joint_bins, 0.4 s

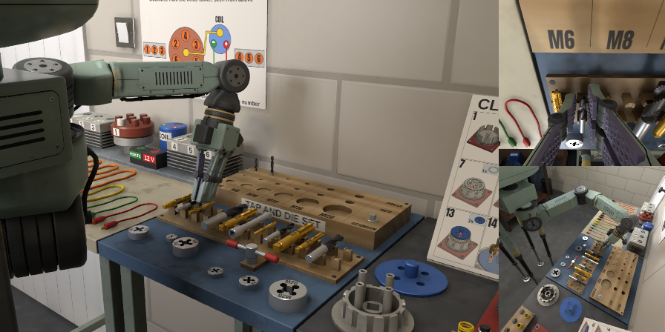R joints -61 106 93 85 65 107 -26, 681 171 43, -36 0 -93, 1 -100 0, 14. Torso joints 619. Base. Camera -40 -521 416, 75 59 -30, 62 -78 1

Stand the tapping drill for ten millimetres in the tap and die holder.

128 128 128 128 128 128 128 0 128 128 128 128
